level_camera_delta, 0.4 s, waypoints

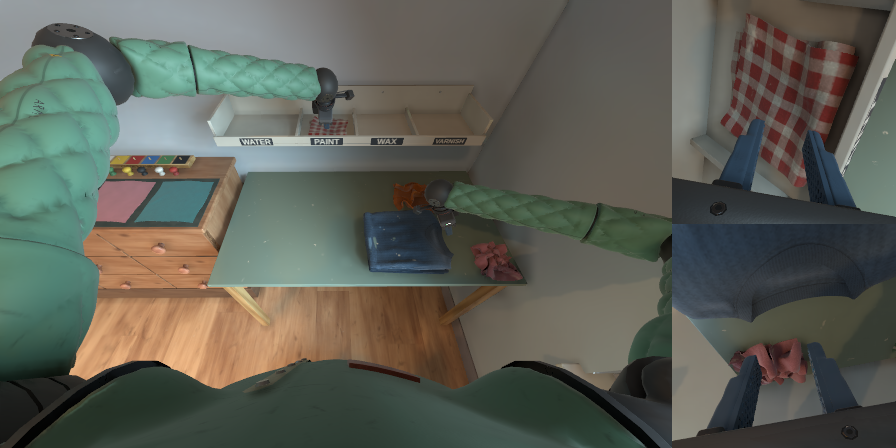R 428 695 518, 47 88 0, 0 0 100, 41. L -37 448 852, 1 82 58, 0 58 -82, 34. Base. Head 0 52. Camera 1621, 0 79 61, 100 0 0

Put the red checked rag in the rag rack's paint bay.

R500500500 L487403469489500500505 B500500500
